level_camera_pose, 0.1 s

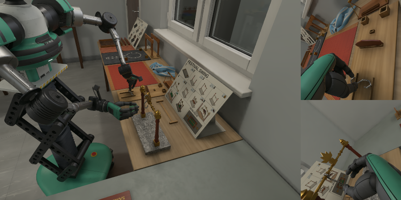R -71 542 710, 94 5 35, 35 0 -94, 23, tips 15 28 124, 24 65 126, 7 65 125, -10 41 65, -22 40 58. L -123 644 1053, -21 97 10, -45 0 -89, 4, tips 15 -33 125, 16 -61 125, 6 -43 74, -10 -40 66, -21 -39 59. Base. Camera 697, 1 58 82, 100 -1 0
R482635427594505535535500406023t500500500i500500500m500500500r500500500l500500500 L469661513479597510455500411004t500500500i500500500m500500500r500500500l500500500 B500500500

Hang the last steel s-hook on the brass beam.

R481635427594505535535500406023l501499501 Lt500501499r500500499
